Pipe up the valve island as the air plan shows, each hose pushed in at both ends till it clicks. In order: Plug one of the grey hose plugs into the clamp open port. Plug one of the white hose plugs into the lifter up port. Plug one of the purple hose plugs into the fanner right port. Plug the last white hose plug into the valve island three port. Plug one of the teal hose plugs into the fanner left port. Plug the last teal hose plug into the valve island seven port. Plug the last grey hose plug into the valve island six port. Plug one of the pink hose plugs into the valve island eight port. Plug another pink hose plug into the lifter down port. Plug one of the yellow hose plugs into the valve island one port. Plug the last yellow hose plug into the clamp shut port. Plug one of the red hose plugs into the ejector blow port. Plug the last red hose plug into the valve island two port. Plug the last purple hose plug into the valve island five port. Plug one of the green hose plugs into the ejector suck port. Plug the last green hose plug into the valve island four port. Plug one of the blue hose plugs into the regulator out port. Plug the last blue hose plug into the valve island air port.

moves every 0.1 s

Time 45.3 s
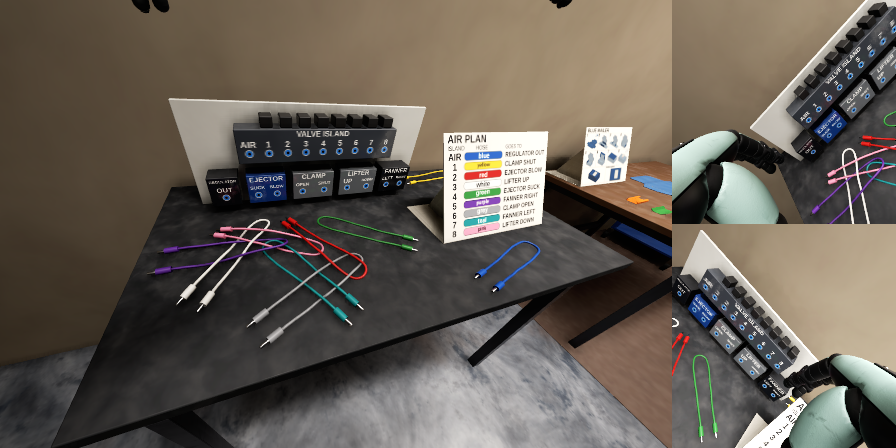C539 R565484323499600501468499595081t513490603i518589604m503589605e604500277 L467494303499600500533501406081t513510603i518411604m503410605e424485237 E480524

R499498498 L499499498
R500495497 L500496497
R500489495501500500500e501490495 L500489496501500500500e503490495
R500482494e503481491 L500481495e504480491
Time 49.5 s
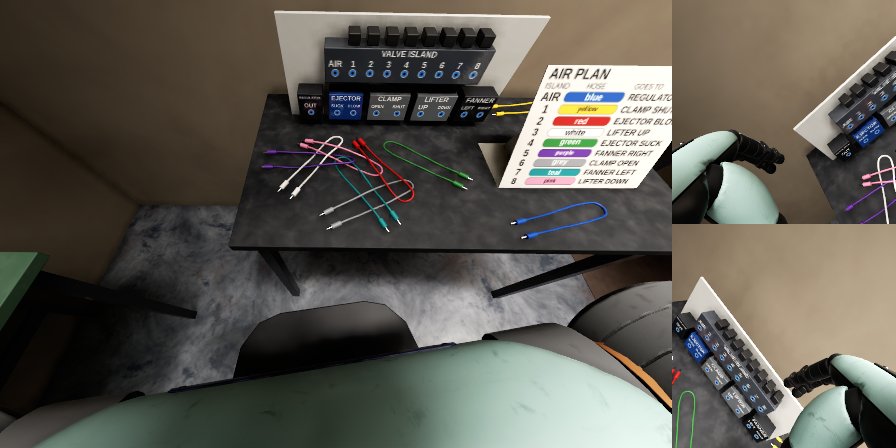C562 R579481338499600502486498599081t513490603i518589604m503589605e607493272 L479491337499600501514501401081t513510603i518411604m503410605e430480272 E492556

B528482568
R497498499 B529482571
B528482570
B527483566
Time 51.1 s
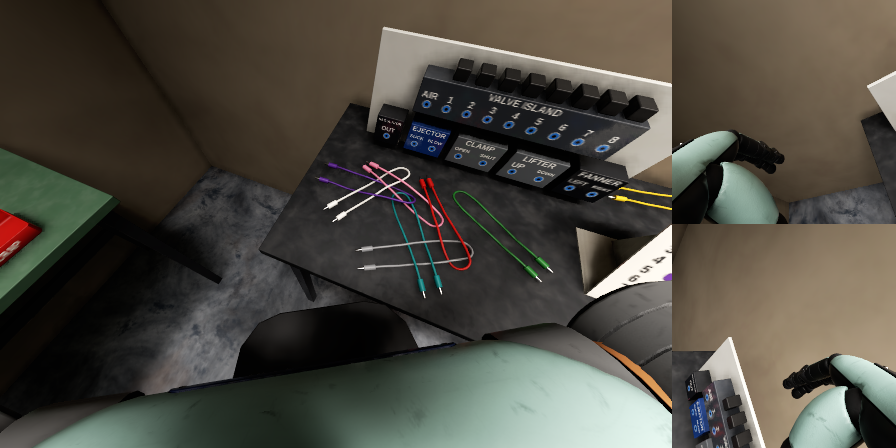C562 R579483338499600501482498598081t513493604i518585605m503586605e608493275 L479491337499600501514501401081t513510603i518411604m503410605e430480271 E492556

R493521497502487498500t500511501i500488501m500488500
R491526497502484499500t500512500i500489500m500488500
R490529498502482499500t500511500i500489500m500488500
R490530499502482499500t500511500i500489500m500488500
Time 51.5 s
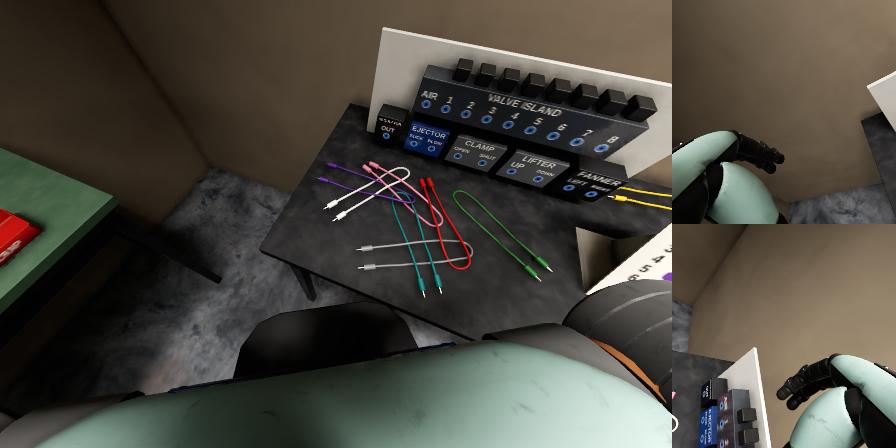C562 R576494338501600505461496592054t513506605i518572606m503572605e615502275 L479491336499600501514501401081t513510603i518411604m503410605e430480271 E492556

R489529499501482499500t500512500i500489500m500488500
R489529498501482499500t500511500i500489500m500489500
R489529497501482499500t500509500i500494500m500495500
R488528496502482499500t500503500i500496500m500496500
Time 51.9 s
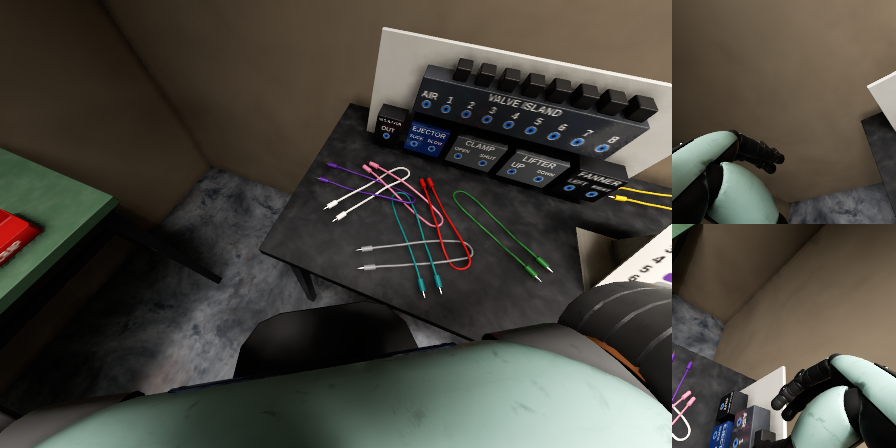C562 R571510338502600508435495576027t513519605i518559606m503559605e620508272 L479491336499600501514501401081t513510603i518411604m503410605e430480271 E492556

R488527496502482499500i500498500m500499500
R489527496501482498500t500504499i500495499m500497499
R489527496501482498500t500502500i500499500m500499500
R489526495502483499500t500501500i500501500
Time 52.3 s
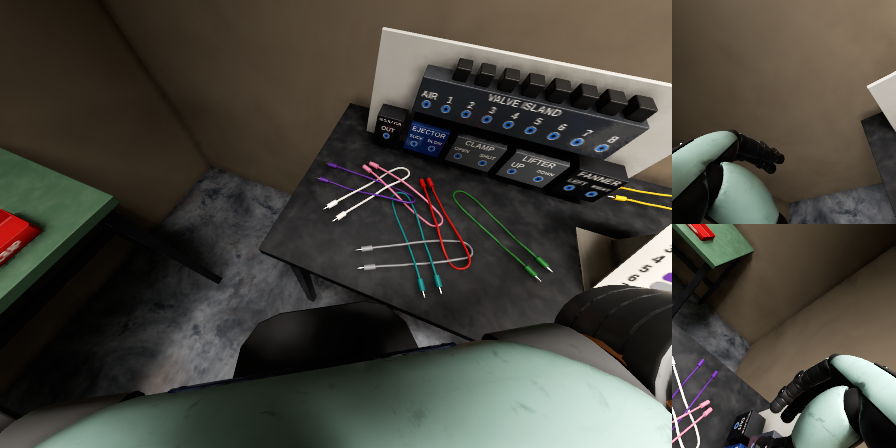C562 R566522337502599511416496555022t513521604i518556605m503557605e623513270 L479491337499600501514501401081t513510603i518411604m503410605e430480271 E492556

R489526495502483499500
R488525494501482499500
R489525494501482499500
R489525494502482498500
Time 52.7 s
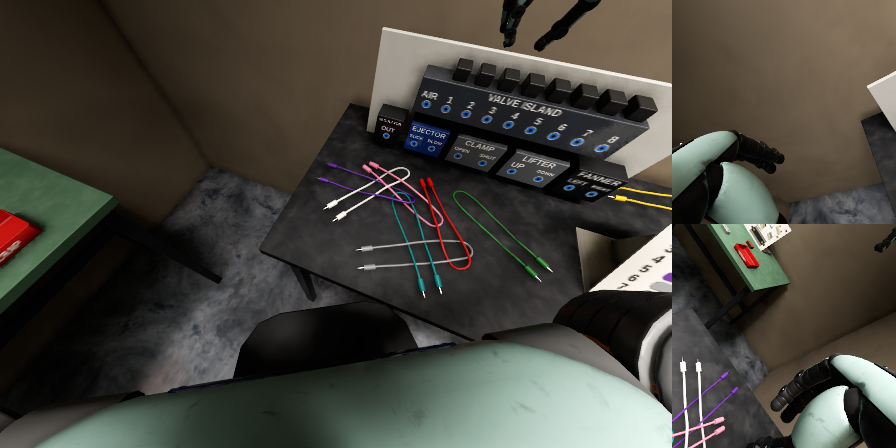C562 R561535335501599514405496530024t513521605i518558606m503557605e624515270 L479491336499600501514501401081t513510603i518411604m503410605e430480271 E492556

R488524494502483498500
R488524494501483499500
R488524494502482499500
R489523493502482500500
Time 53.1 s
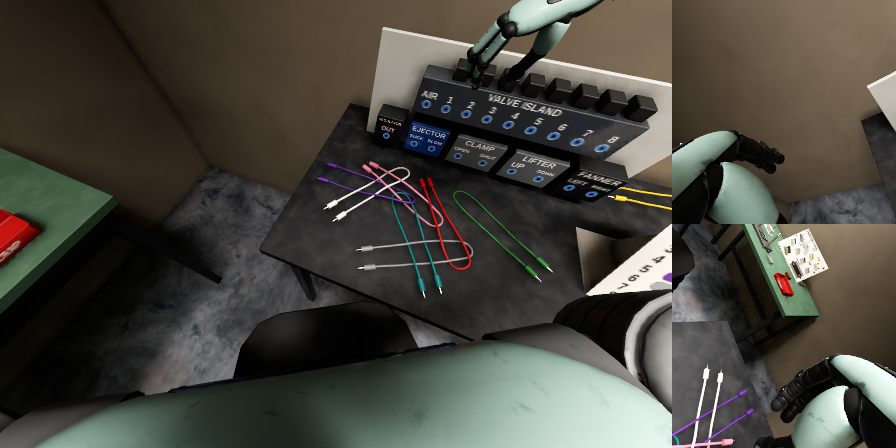C562 R556546333498598517400498503024t513521605i518558606m503557605e624517272 L479491336499600501514501401081t513510603i518411604m503410605e430480271 E492556

R488522491501483501500e498501506
R487521490502483501500
R487520489502482501500
R486520487502482501500
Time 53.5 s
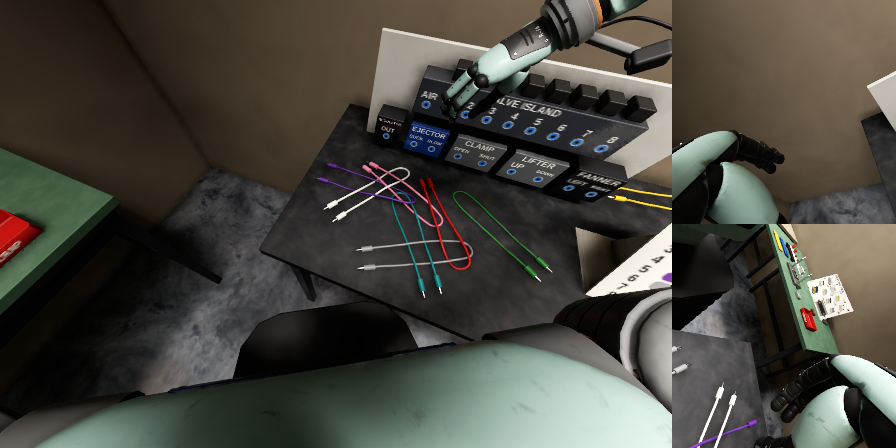C562 R551557329491598519403496475024t513521605i518558606m503557605e624519274 L479491337499600501514501401081t513510603i518411604m503410605e430480271 E492556

R485519486502482501500
R485519486502483501500
R485519485501483502500
R485518485501482502500
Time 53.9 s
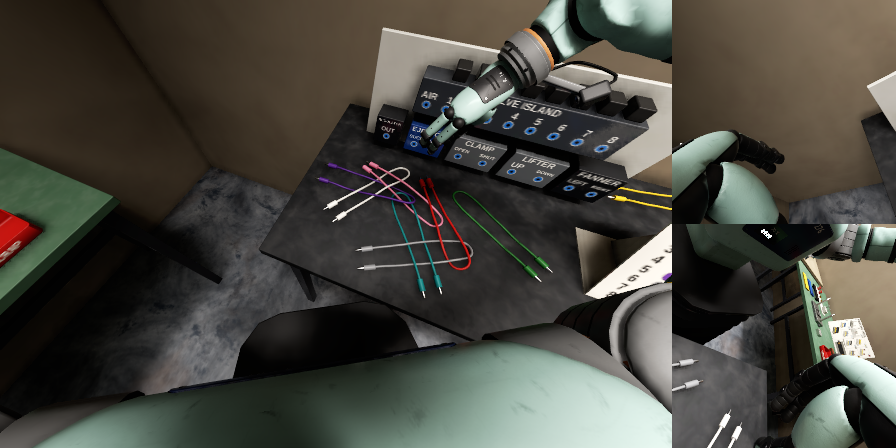C562 R544566323484597518414495450024t513521605i518558606m503557605e623521279 L479491337499600501514501401081t513510603i518411604m503410605e430480271 E492556

R484518484502482501500
R484518484502483501500
R485518483502483502500
R485518484502482502500e492506515
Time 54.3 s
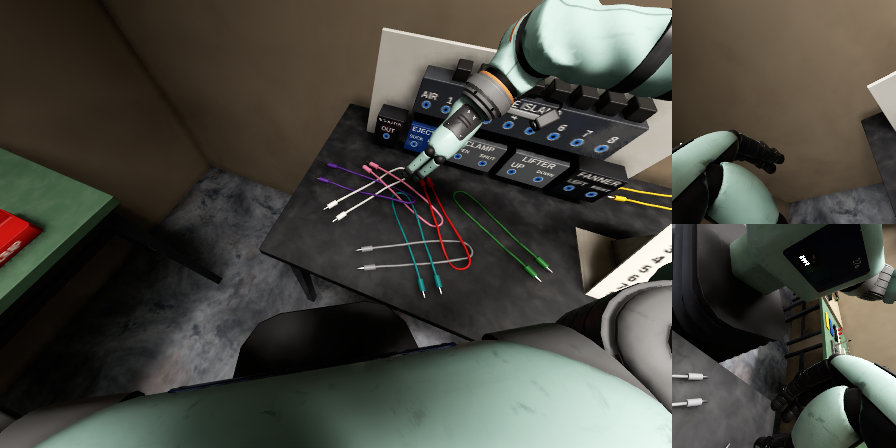C562 R537575316477596516431495428024t513521605i518558606m503557605e620525285 L479491336499600501514501401081t513510603i518411604m503410605e430480271 E492556

R485518485502482501500
R486519485502483501500
R487520487502483501500
R488521488502482501500
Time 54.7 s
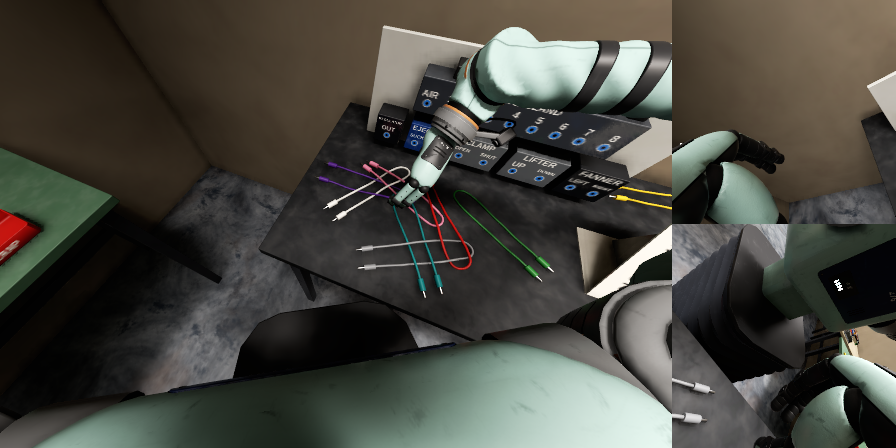C562 R531584310472595511453496412024t513521605i518558606m503557605e616528292 L479490336499600501514501401081t513510603i518411604m503410605e430480271 E492556

R488521489502482502500
R489522490502483502500
R490524492502483501500
R491525494501483501500
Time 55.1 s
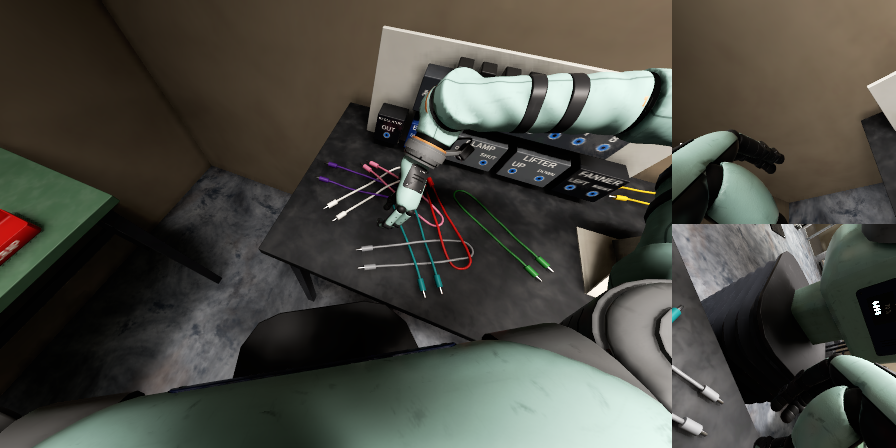C562 R526595306467594505479498402024t513521605i518558606m503557605e610536300 L479490336499600501514501401081t513510603i518411604m503410605e430480271 E492556

R493526496501483500500
R494527496501483500500
R494527496501484500500e481516514
R495524497500486500500
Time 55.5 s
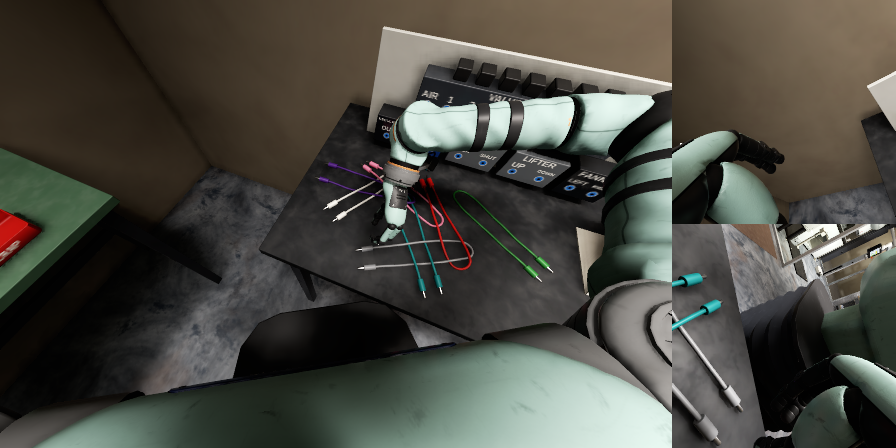C562 R524608304466594497505498400024t513521605i518558606m503557605e602545307 L479491336499600501514501401081t513510603i518411604m503410605e430480271 E492556

R497519498500490500500
R498514499501493500500
R499506499501496499500
hold
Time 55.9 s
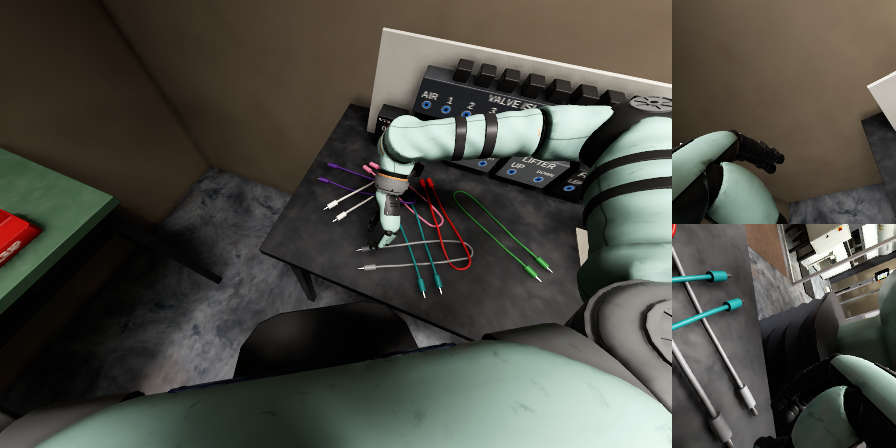C562 R523614304467594493514498401024t513521605i518558606m503557605e598549310 L479491336499600501514501401081t513510603i518411604m503410605e430480271 E492556

hold
R499498499
hold
R499498499
R498497499
hold
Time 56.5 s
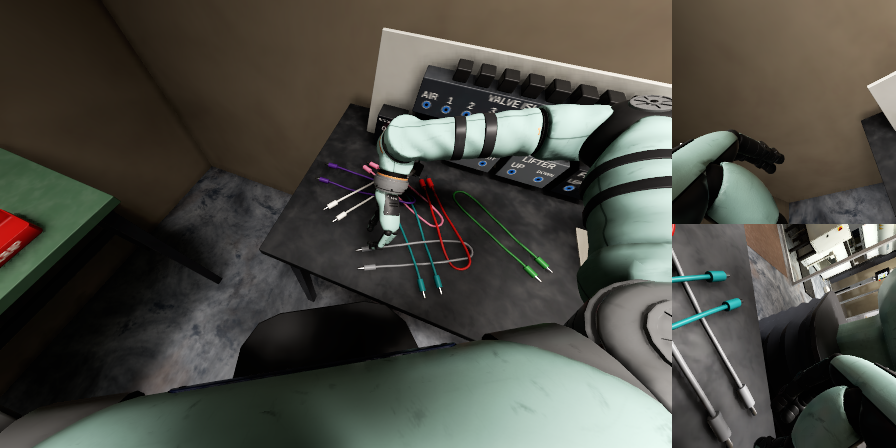C562 R523613304467594494514498401024t513521605i518558606m503557605e597549310 L479491336499600501514501401081t513510603i518411604m503410605e430480271 E492556

hold
hold
R500504499
R501511499
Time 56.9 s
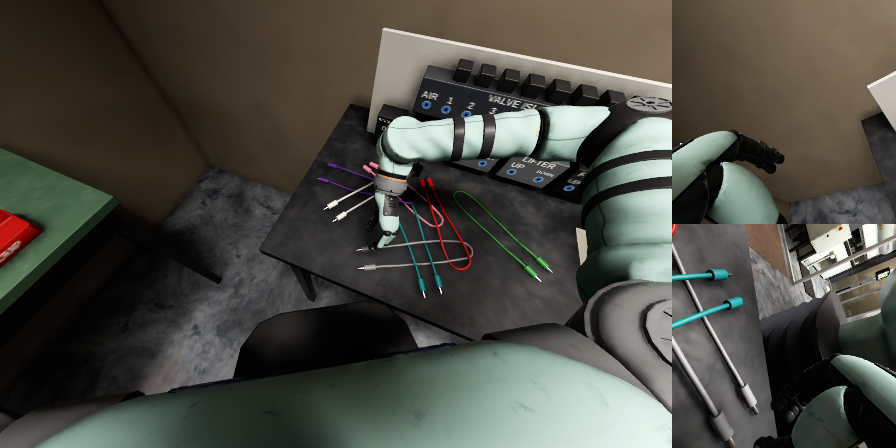C562 R523615304467594494514498401024t513521605i518558606m503557605e597549310 L479491336499600501514501401081t513510603i518411604m503410605e430480271 E492556

R501517498500501501500
R501521498
R501522499501501500500
R500521499
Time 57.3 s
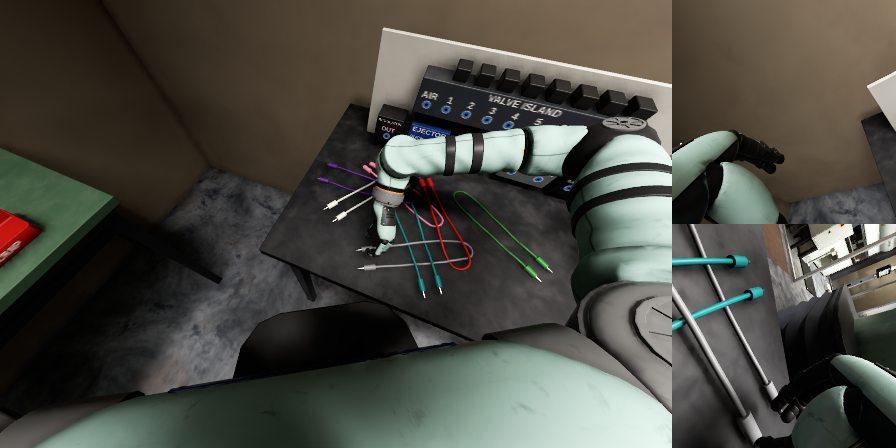C562 R523625304466594494513498401024t513521605i518558606m503557605e597556309 L479491336499600501514501401081t513510603i518411604m503410605e430480271 E492556

R499516499
R499510499
R499504499
hold
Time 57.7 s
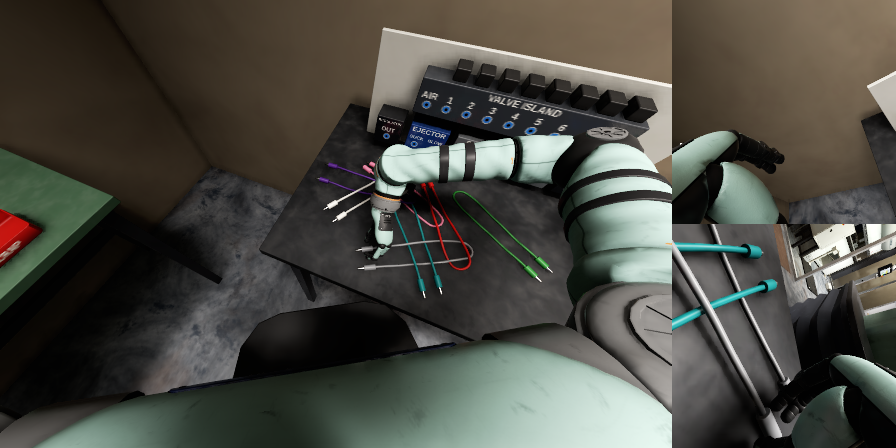C562 R523629304466594494513499401024t513521605i518558606m503557605e596560309 L479491336499600501514501401081t513510603i518411604m503410605e430480271 E492556

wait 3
R500499499
hold
hold
R499500499
hold
R500500499
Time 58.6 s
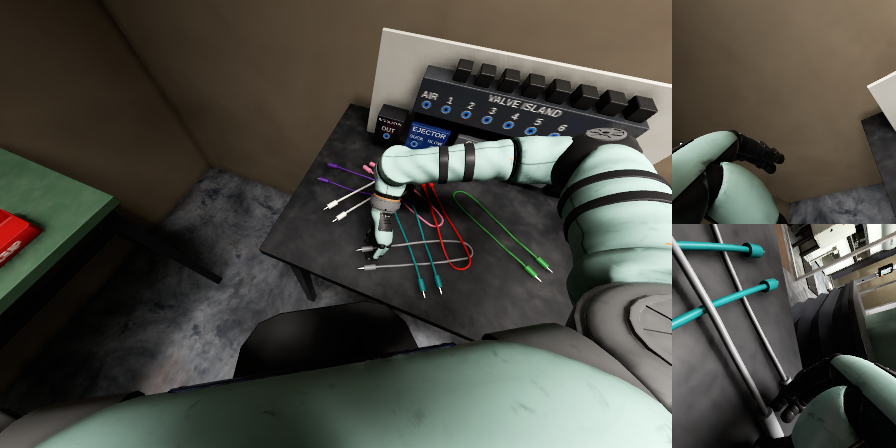C562 R523630304466594495513499401024t513521605i518558606m503557605e596560309 L479491336499600501514501401081t513510603i518411604m503410605e430480271 E492556

hold
R499499499
R499500498
hold
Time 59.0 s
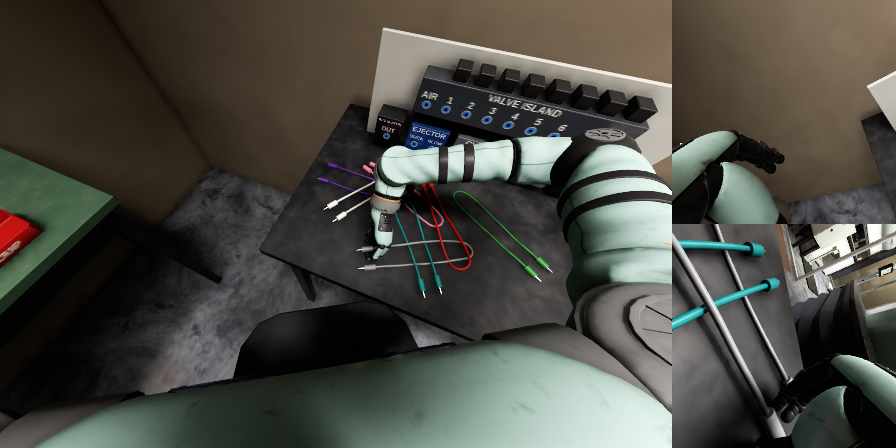C562 R523630304466594495513499401024t513521605i518558606m503557605e596560309 L479491336499600501514501401081t513510603i518411604m503410605e430480271 E492556

hold
R499499499
R499500499
hold
R499498499
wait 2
R500499499
hold
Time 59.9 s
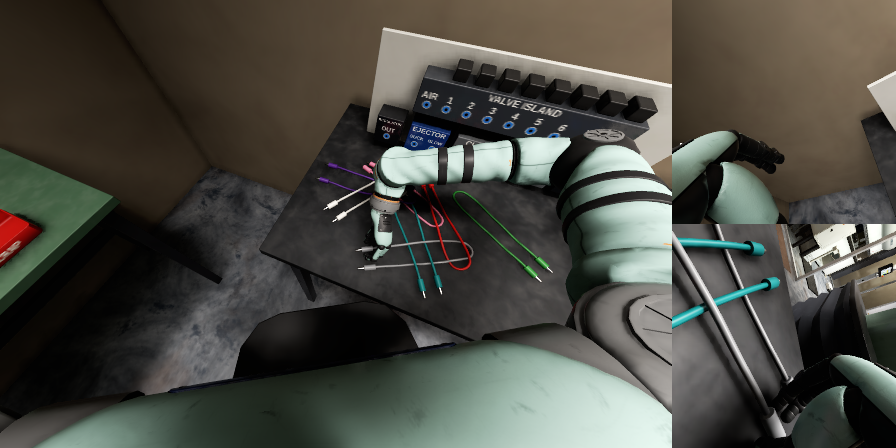C562 R523630304466594495513499401024t513521605i518558605m503557605e596560309 L479491336499600501514501401081t513510603i518411604m503410605e430480271 E492556

hold
Rt500505500i500495500m500495500
R500500499
Rt500505500i500494500m500495500
R499500500t500505500i500494500m500495500
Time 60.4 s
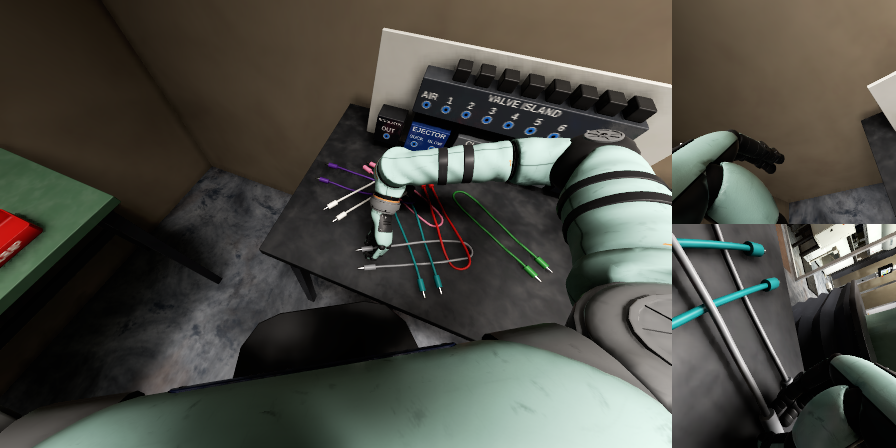C562 R523631304466594494513499401015t513526605i517554606m503553605e596561309 L479491336499600501514501401081t513510603i518411604m503410605e430480271 E492556

Rt500505500i500494500m500495500
Rt500505500i500493500m500494500
Rt500506498i500494498m500498499
Rt501517494i500488495m500495497
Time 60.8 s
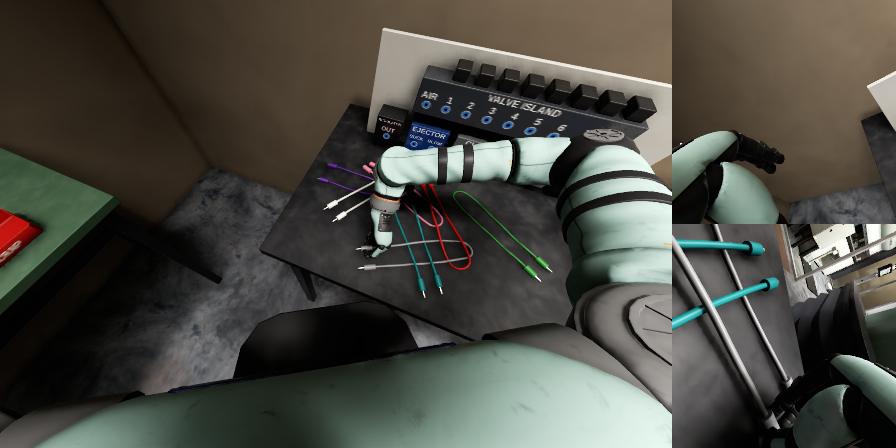C562 R523630304466594494513498401009t513527605i517550607m503549606e596560309 L479491337499600501514501401081t513510603i518411604m503410605e430480271 E492556

Rt503527487i499482491m500492495
Rt504529486i499481491m501491495
Rt504529486i499480491m501490496
Rm501491496
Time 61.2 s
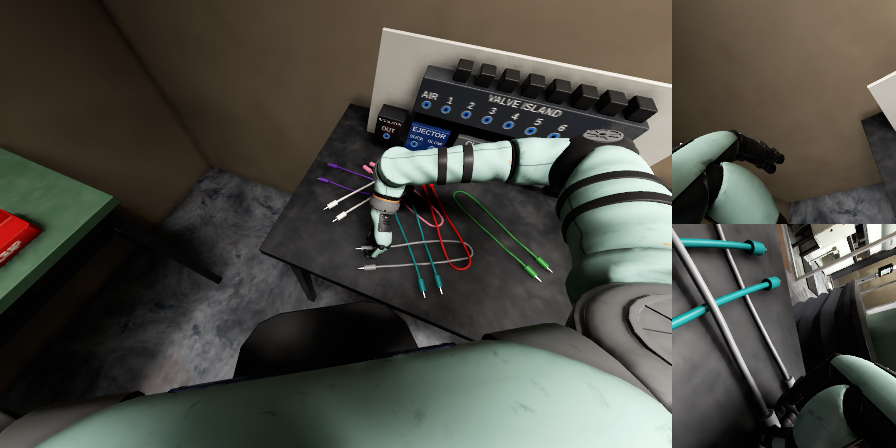C562 R523631304466594494513499401007t513530604i517550606m504548605e596561309 L479491336499600501514501401081t513510603i518411604m503410605e430480271 E492556

hold
Rm500490495
R501500499
R501494500
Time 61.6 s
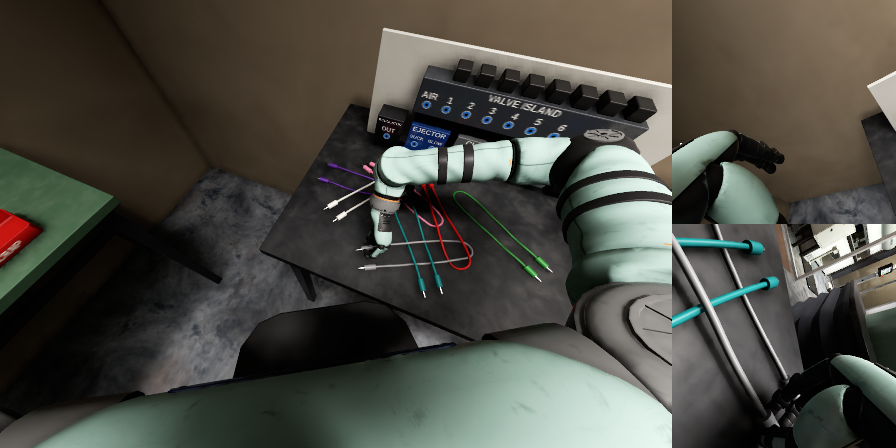C562 R523630304466594495513499401007t512529604i521548605m503549605e596560309 L479491336499600501514501401081t513510603i518411604m503410605e430480271 E492556

R501485500500501500500
R501476500500504500500t504526488i496483492m501491496
R503471500500508499500t504521491i496486494m501493497
R507470502500511500500t504522491
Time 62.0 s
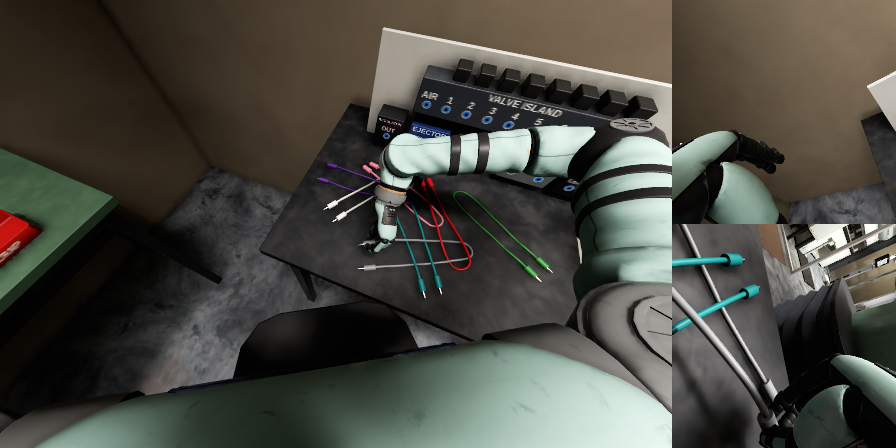C562 R524621305467594497506499400006t512530604i518549606m504548605e600554308 L479491336499600501514501401081t513510603i518411604m503410605e430480271 E492556

R510471505499512500500t505525489i499483492m500492496
R514474508499513500500t505527487i497481491m500491496
R516477510499514500500t505528486i495480490m500490495
R517482510499515500500t506528486
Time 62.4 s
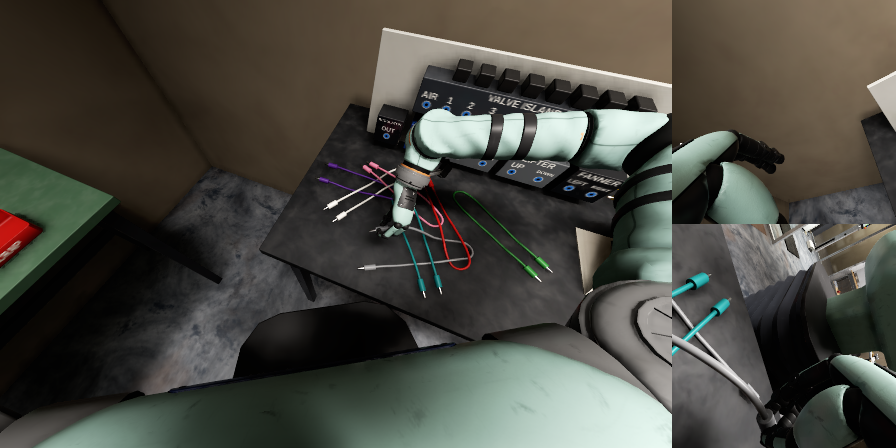C562 R530610309466594503485498401005t511530604i520548605m503548605e609546302 L479491336499600501514501401081t513510603i518411604m503410605e430480271 E492556

R516485509500516499500
R516488509500516499500t507521491i498484493m501493497
R516489510500516500500
R516490510500516500500i497484493e514487483
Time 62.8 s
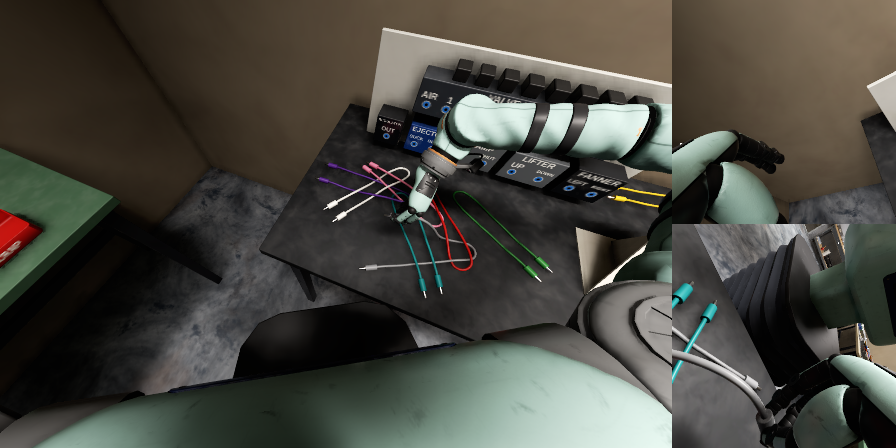C562 R538605314468594511461498408004t512530604i521548605m503546604e617541294 L479491336499600501514501401081t513510603i518411604m503410605e430480271 E492556

R516490509500516500500t506523490i495482492
R516490510500516500500t506525488i496479490m501499500
R517492511500516500500t502520490i499485493m501497499
R518493511500516499500t503519490i499484492m500496498
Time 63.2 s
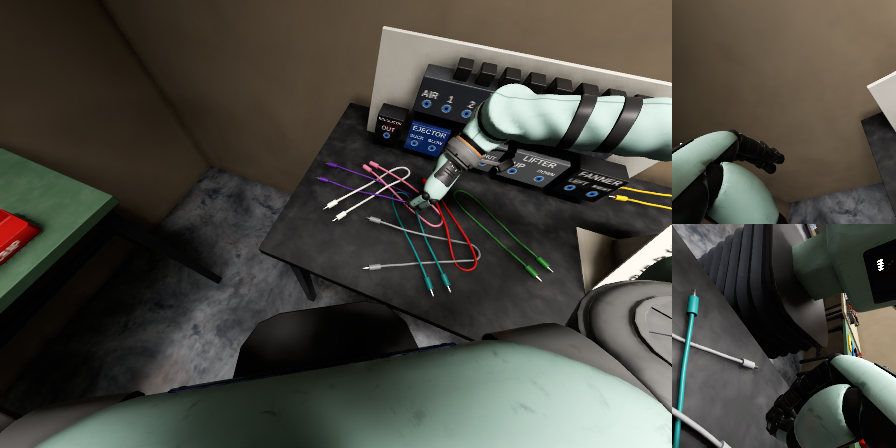C562 R546601319472594519439498421000t513540601i517545604m504542603e622536285 L479491336499600501514501401081t513510603i518411604m503410605e430480271 E492556

R498499498500499500500t500493504i501501501m500502503
Rt500496504i500497501m500500503
Rt500497502i499497500m500502502
Rt501512495i499489496m500496498
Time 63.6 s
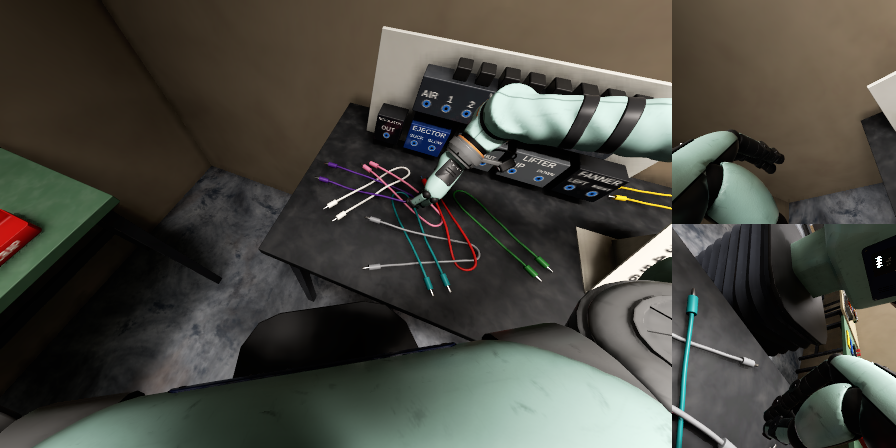C562 R545601319472594518440498420000t513536605i518545606m504543605e622536286 L479491336499600501514501401081t513510603i518411604m503410605e430480271 E492556

Rt502520491i498484493m500492496
R500498498t504526487i498482491m501490495
Rt503517493i498490495m501495498
Rt503507498i499498499m501498499
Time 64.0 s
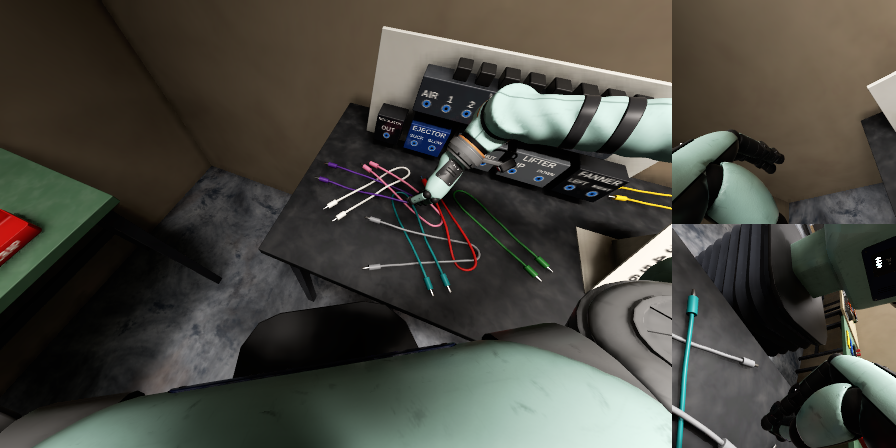C562 R545601319472594518440498420000t511541603i518538604m502541604e622536286 L479491336499600501514501401081t513510603i518411604m503410605e430480271 E492556

Rt504514494i499492496m502495498
Rt504518491i498488494m501493496
Rt503514494i497491496m501494497
Rt501496501i498503501m500499500
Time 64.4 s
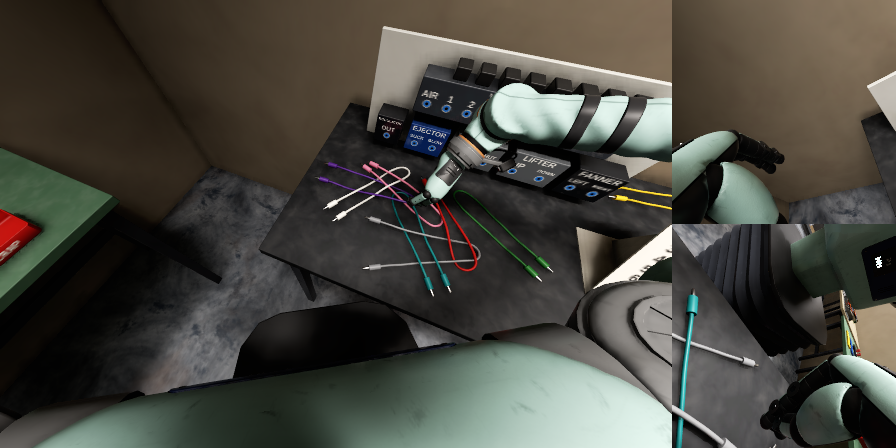C562 R545601319472594518440498420000t511543602i518538604m503542605e622536286 L479491336499600501514501401081t513510603i518411604m503410605e430480271 E492556

Rt503508496i498494497m501495497
Rm501495497
Rt505518491i499488494m501492496
Rt505521488i499485492m501491495
Rt505521489
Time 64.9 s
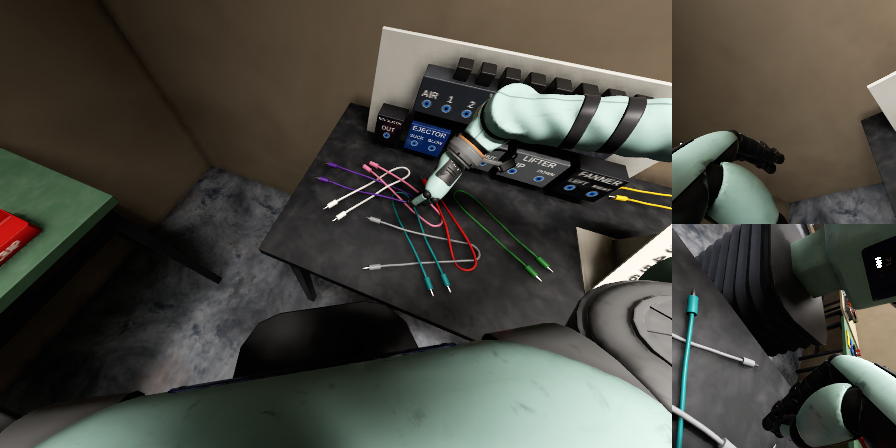C562 R545601319472594518440498420000t511542602i517538604m505542605e622536286 L479491336499600501514501401081t513510603i518411604m503410605e430480271 E492556

Ri499486493
Rt505522487i498485492m498490494
Rt504519490i498488493m498491495
Rt502512495i499493496m497494497
Rt502507497i499496498m497496498
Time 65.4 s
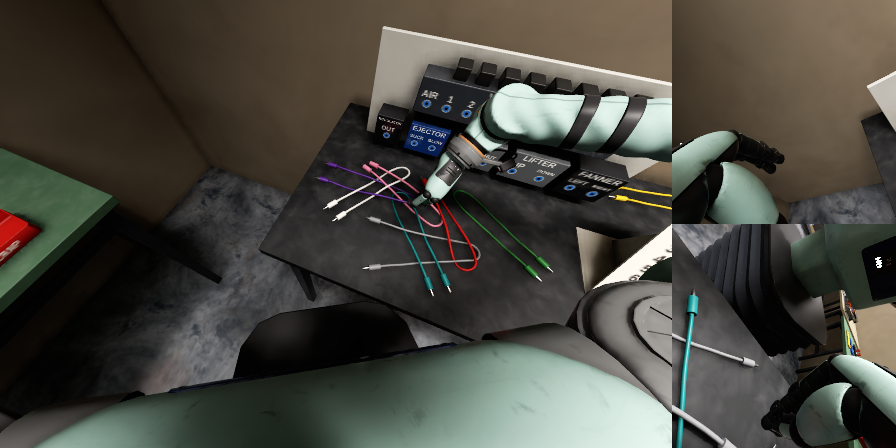C562 R545601319472594518440498420000t512542603i518538604m504542605e622536286 L479491336499600501514501401081t513510603i518411604m503410605e430480271 E492556

Rt504519490i498488494m500491495
Rt504515492i498490495m501492496
Rt504515492
Rt504516492i499489495
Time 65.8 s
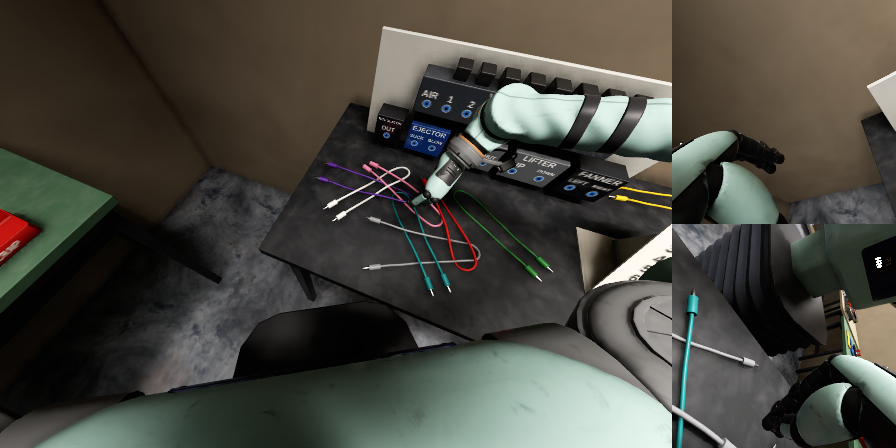C562 R545601319472594518440498420000t511542602i517538604m504542605e622536286 L479491336499600501514501401081t513510603i518411604m503410605e430480271 E492556

hold
Rt504515493i499490495m501493496
Rt503507497i500495498m500495498
Ri500496498m500497499
Rt502501500i500504501m500497498
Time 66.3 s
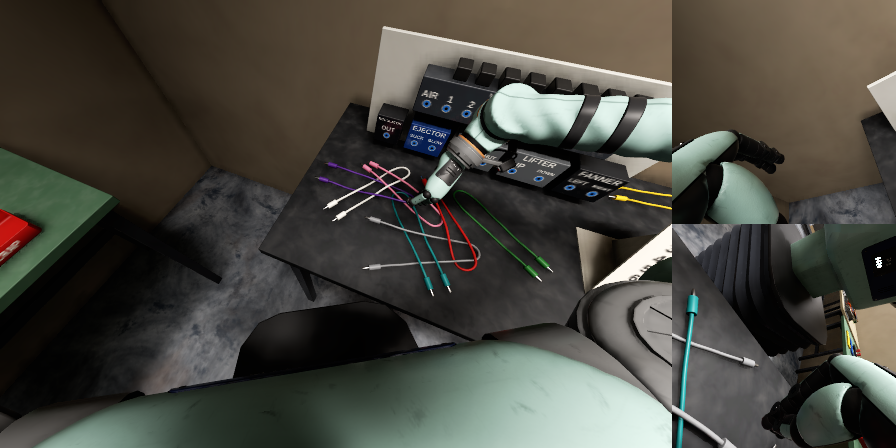C562 R545601319472594518440498420000t511542603i518539604m503542606e622536286 L479491336499600501514501401081t513510603i518411604m503410605e430480271 E492556

Rt501483504i500521504m501489485
Rt501465504i498539503m502489470
Rt499453502i497545500m502494462
Rt499467499i496532496m501502471
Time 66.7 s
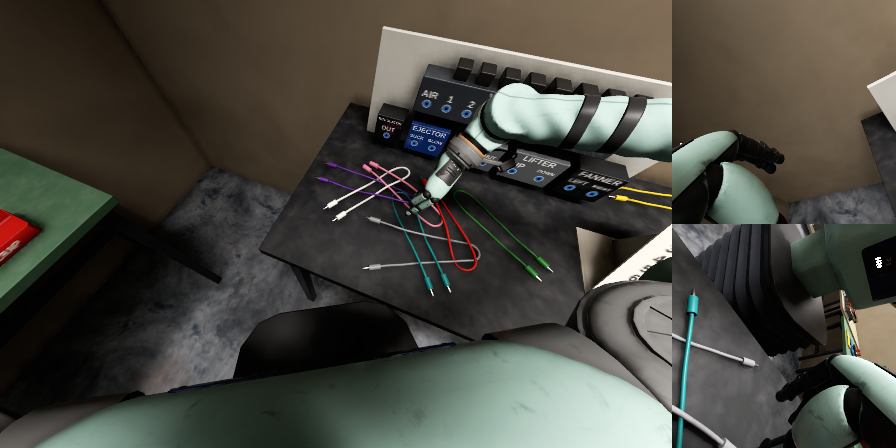C562 R545601319472594518440498420036t511506607i516577607m505533571e622536286 L479491336499600501514501401081t513510603i518411604m503410605e430480271 E492556

Rt501476496i496517495
Rm500502496
Ri499506498m500501498
hold
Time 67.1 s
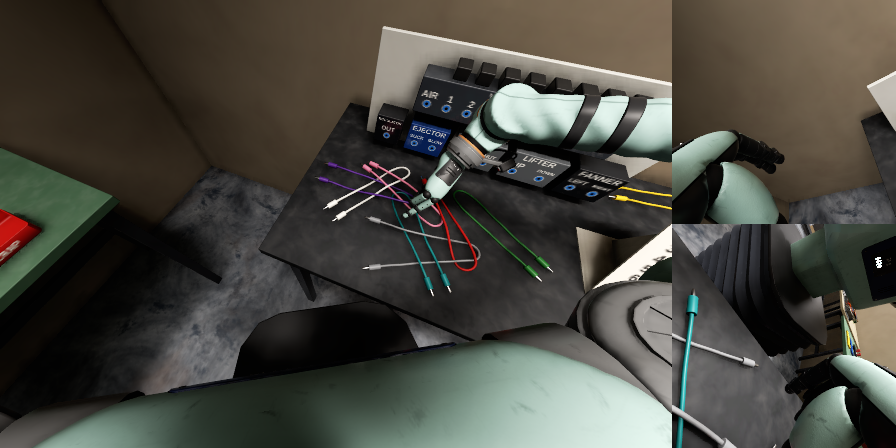C562 R545601319472594518440498420059t513490603i513586605m505537563e622536286 L479491336499600501514501401081t513510603i518411604m503410605e430480271 E492556

Rm500500499
hold
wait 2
R495504500500498500500t500506501i500498501
R489510502501496500500t500510499i500492500
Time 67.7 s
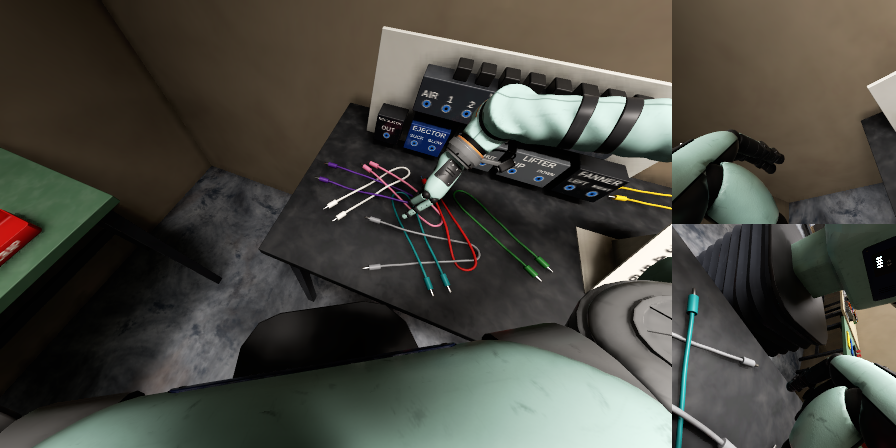C562 R544602319471594518441497419059t513491604i513588604m505537562e621537287 L479491336499600501514501401081t513510603i518411604m503410605e430480271 E492556

R484516504501495500500t500513495i500488495
R481519505501494501500t500513488i500488490
R480521506501493501500t500511488i500489487
R481521506502493501500t500510491i500490491
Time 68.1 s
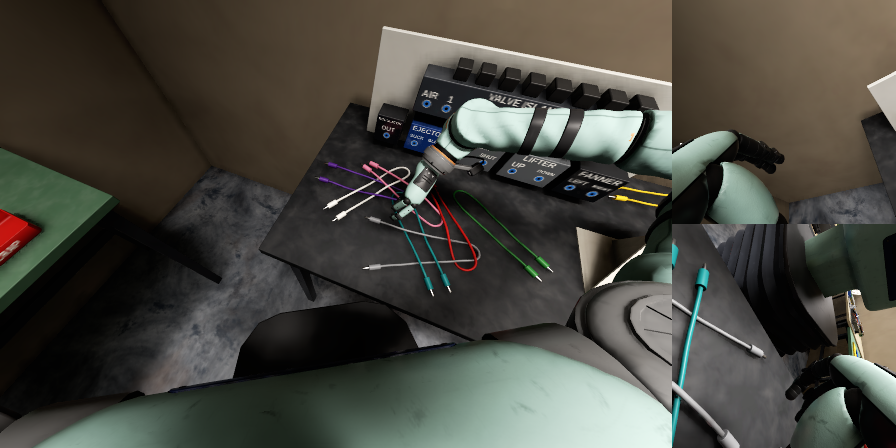C562 R537611322469594516449497414033t513508594i513571596m505537562e615545295 L479491336499600501514501401081t513510603i518411604m503410605e430480271 E492556

R482518504502493501500t501510496i501490496
R484515503501494501500e484512515
R488512503501496500500i501495500
R491508502501497500500i500495500
